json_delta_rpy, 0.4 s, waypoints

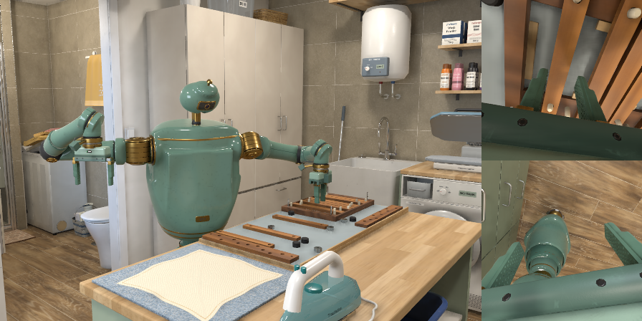R 267 -420 212, 0 0 -100, -50 -87 0, 110. L 281 479 69, 0 0 -100, -47 88 0, 38. Base. Camera 1829 -497 497, -92 37 -14, 37 93 0

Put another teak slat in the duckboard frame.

{"right": {"position": {"x": 0.0, "y": -0.1, "z": 0.1}}, "left": {"position": {"x": 87.6, "y": -135.8, "z": -9.6}, "rotation": {"roll": -0.2, "pitch": -0.2, "yaw": 0.0}}}
